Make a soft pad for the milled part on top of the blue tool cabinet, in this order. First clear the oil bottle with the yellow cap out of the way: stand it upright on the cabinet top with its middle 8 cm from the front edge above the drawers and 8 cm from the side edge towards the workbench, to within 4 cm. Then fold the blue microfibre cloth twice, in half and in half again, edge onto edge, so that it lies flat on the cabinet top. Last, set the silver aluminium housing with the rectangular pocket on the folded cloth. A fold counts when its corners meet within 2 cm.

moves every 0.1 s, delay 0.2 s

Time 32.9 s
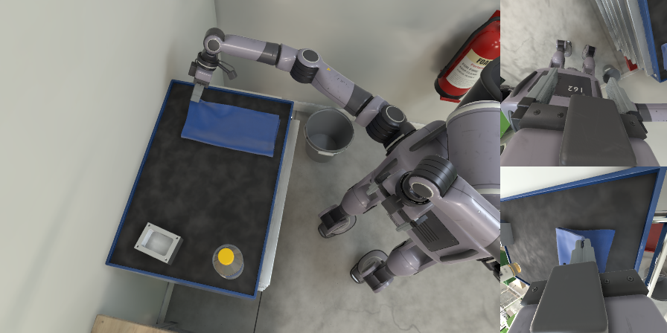C568 R448752413458582461503545589003e542720423 L576697301500600501445499584094e630659255

hold
hold
hold
R500500500499500500500
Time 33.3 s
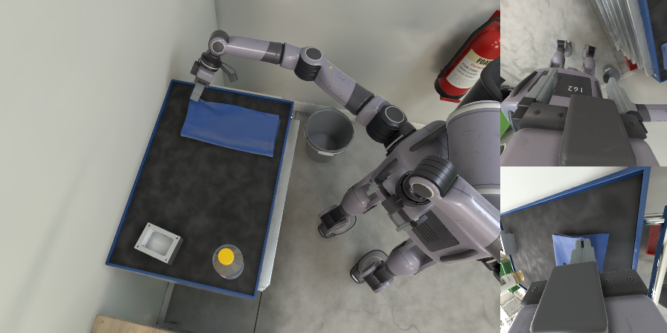C568 R448754415454580461505546589003e543720424 L576697300500600501445499584094e630659256

hold
R500504503
R499512508
R498517512
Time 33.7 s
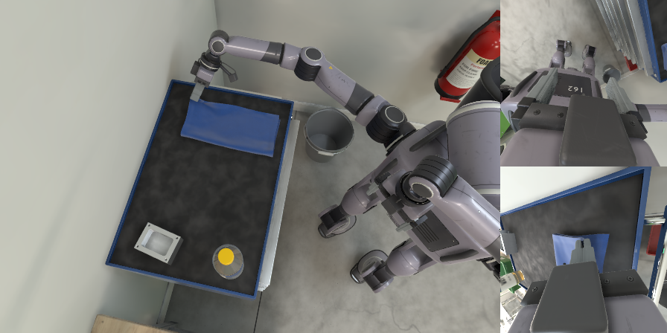C568 R448755415455580461505547588003e543720424 L576697300500600501445499584094e630659256

R497518513
R498513509
R499506504500501500500
hold
